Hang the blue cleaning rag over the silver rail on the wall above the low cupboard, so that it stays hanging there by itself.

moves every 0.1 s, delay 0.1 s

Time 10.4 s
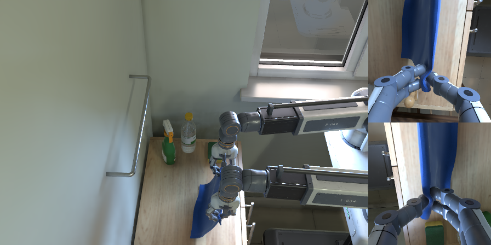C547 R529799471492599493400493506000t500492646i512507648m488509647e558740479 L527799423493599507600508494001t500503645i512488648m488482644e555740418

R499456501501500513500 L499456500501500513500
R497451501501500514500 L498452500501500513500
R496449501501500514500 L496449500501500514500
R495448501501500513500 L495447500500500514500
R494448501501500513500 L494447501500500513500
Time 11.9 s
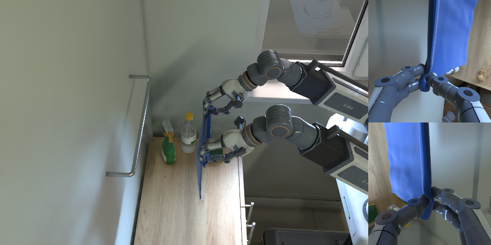C547 R513716472428570497430429504000t500492645i512508648m488509647e577687479 L510716425429570511570571496001t500502645i512487649m488482644e575687417

R484451502501500513500 L483451502501500513500
R482451502501500513500 L482451502501500513500
R480452502501500513500 L481452502500500513500
R478452502501500513500 L479453502500500513500
R477454503500500514500 L477454502501500514500
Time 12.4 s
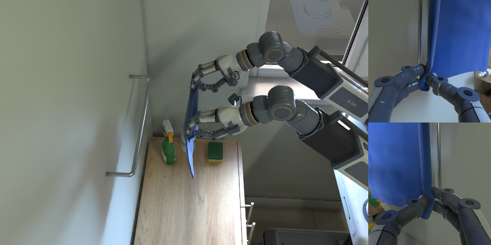C547 R501690473415552498448415502000t500493645i512508648m488509647e573673479 L499690426415552511552586497000t500502644i512486649m488482645e571674417

R475455503500500515500 L474455502501500514500
R473456502501500515500 L472456502501500515500
R469459502501500515500 L470459502501500516500
R466462503501500516500 L467462502501500516500
R463467503501500517500t500513494 L463467502501500517500
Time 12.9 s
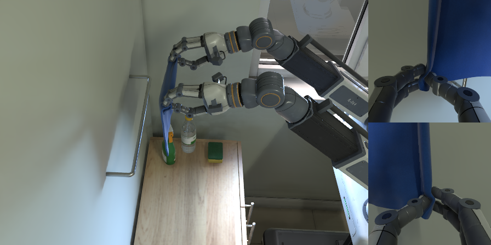C547 R487669474405530498470405502000t500493645i512508648m488509647e566666479 L485669427405530512530595498000t500501644i512486649m488481645e564667418

R462472503501500517500 L461472502501500517500
R463480503501500513500 L463479502501500513500
R465486503501500508500 L465486502500499508500
R470492502 L470492501
R475496502 L475496501500500501500
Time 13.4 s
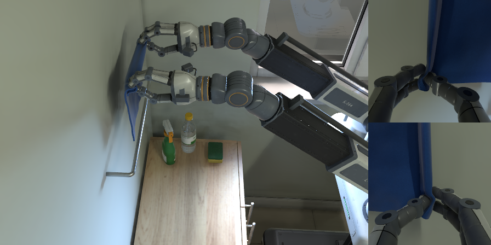C547 R465657475400509498491400500000t500493645i512508649m488509647e547665480 L462657428401509512509600499000t500501644i512486649m488481645e544665419

R482498502 L482498501
R488499501 L488499501
R495500501 L495499500
L500499500
R502498500
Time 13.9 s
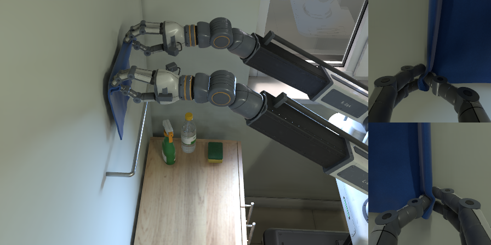C547 R458658476400509498491400500000t500493645i512508649m488509647e541665480 L456658428401509512509600499000t500501644i512486649m488481645e538665419

hold
hold
R501507500 L501506500
R502516500 L502515500
R502524500 L502524500
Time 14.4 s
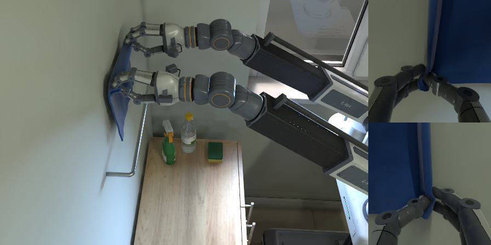C547 R458661476400509498491400500000t500493645i512508649m488509647e541668480 L456661428401509512509600499000t500501644i512486649m488481645e538668419

R502528500 L502528500
R501532501500500499500 L501533500500500499500
R501535501500500498500 L501535500500500498500
R502536500 L501536500500500498500
R503536500500500498500 L502535499500500498500
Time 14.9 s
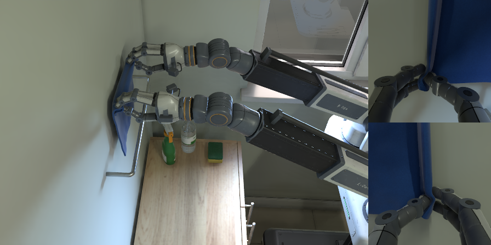C547 R458679476401511498489401500000t500493645i512508649m488509647e542683480 L456680428401511512511599499000t500501644i512486649m488481645e539683419

R505535500 L506534499
R510532500499500498500 L511532499500500498500
R522524499 L522524499
R531516499500500499500 L531517498
R534516498 L534516498
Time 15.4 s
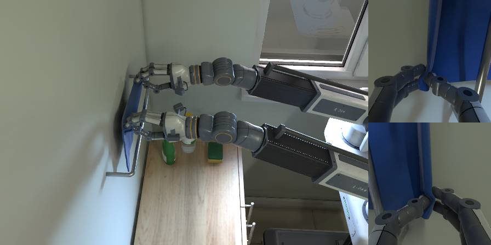C547 R466695475401513498487401501000t500493645i512508649m488509647e550696480 L464695428402513512513599500000t500501644i512486649m488481645e548696419

R531520498 L531520498
R525526499 L525525499
R520529499 L520529499
R512532500 L512532499
R505534500 L505534499
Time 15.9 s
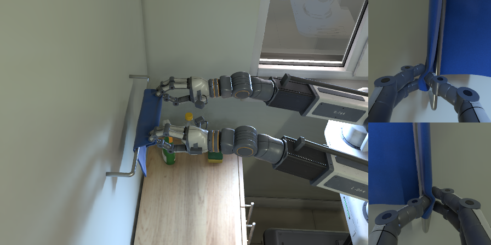C547 R478710475401514498486401501000t500493645i512508649m488509647e562709480 L476710427402513512513599500000t500501644i512486649m488481645e560709418

R498531500 L498531500
R494526500 L494526501
R493520501 L493520501
R495514501 L494514500
R498506501 L497507500
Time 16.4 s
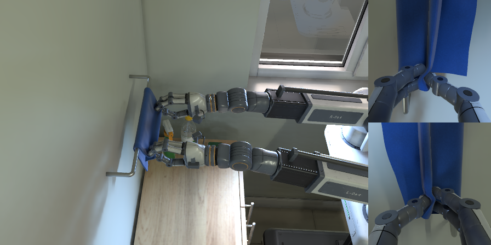C547 R475723475401514498486401501000t500493645i512508649m488509647e561719480 L473723427402513512513599500000t500501644i512486649m488481645e558719418

R500501500
L502498500
hold
hold
hold
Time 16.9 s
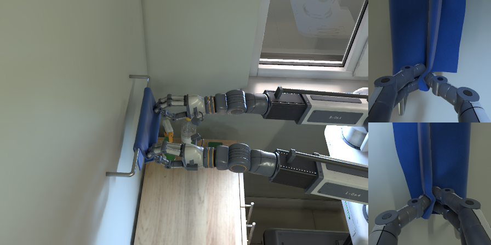C547 R475724475401514498486401501000t500493645i512508649m488509647e560721480 L473724427402514512514599500000t500501644i512486649m488481645e558721418

hold
hold
hold
hold
hold
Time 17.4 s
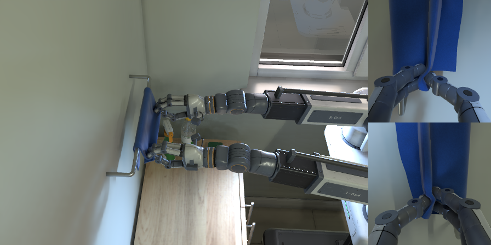C547 R475724475401514498486401501000t500493645i512508649m488509647e560720480 L473724427402514512514599500000t500501644i512486649m488481645e558721418

Lt500489495
Rt500504497i500494496m500497498 Lt500498498i500511495m500498500
Rt500483501i500515499m500516500 Lt500521503i500490498m500486502
Rt500470501i500533498m500529500 Lt500539502i500478498m500477502
Rt500464501 Lt500543501i500469498m500478501
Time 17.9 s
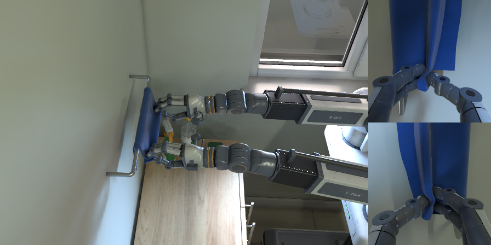C547 R475724475401514498486401501010t500486645i512513647m488515647e560720480 L473724427402514512514599500013t500510645i512484648m488475646e558721418

Rt500474499i500524499m500524499 Lt500529499i500476499m500485500
Rt500486499i500513499m500513499
Lt500504499
Ri500503500
hold
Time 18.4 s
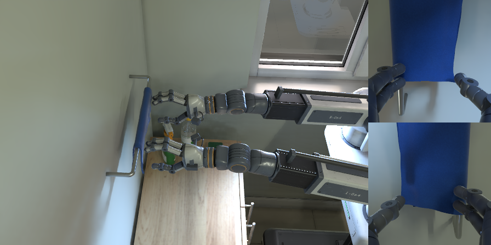C547 R475724475401514498486401501072t500455645i512544647m488543646e560720480 L473724427402514512514599500073t500546645i512456647m488456646e558721418

hold
hold
hold
R507500500500500498500 L507500500500500498500
R514501500500500495500 L514501499499500495500
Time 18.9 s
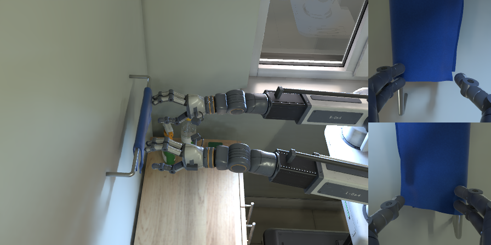C547 R475724475401514498486401501072t500454645i512544647m488544646e560720480 L473724427402514512514599500073t500546645i512456647m488456646e558721418

R524503499500500492500 L524503499499500492500
R532505498499500489500 L531506498499500489500
R537507498499500488500 L536507498500500487500
R537507498499500487500 L538507498500500486500
R532506498499500488500 L533506499499500488500
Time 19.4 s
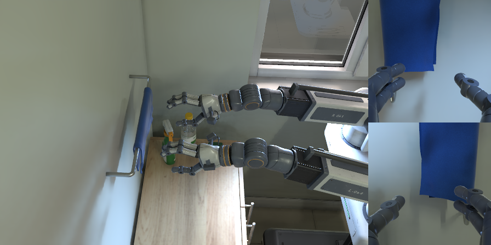C547 R490728474405531498469405502073t500454645i512544647m488544646e570716480 L487728426406532512532595499073t500546645i512456647m488456646e568716418

R525504499500500491500 L525504499499500491500
R514502499500500494500 L514502499
L505500500500500498500
R501499500
hold
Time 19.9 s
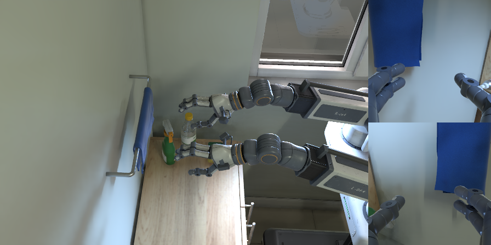C547 R499730474409542498457410502073t500454645i512544647m488544646e577712480 L496730426410542512542591498073t500546645i512456647m488456646e575713417

hold
hold
hold
hold
hold
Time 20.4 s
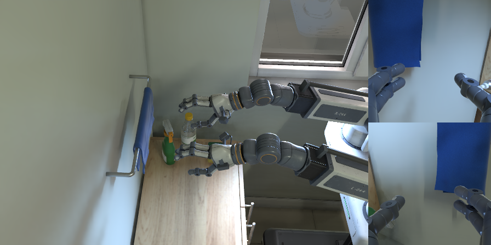C547 R499730474409542498457410502073t500454645i512544647m488544646e577712480 L496730426410542512542591498073t500546645i512456647m488456646e575713417

hold
hold
hold
hold
hold
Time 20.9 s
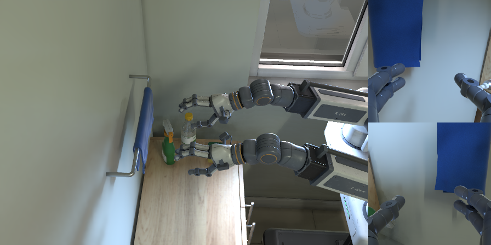C547 R499730474409542498457410502073t500454645i512544647m488544646e577712480 L496730426410542512542591498073t500546645i512456647m488456646e575713417

hold
hold
hold
hold
hold
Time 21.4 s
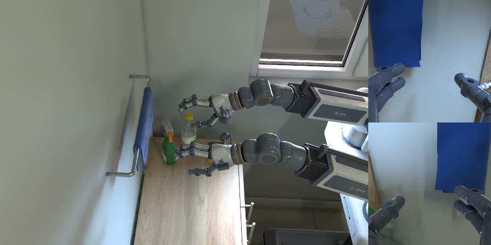C547 R499730474409542498457410502073t500454645i512544647m488544646e577712480 L496730426410542512542591498073t500546645i512456647m488456646e575713417

done
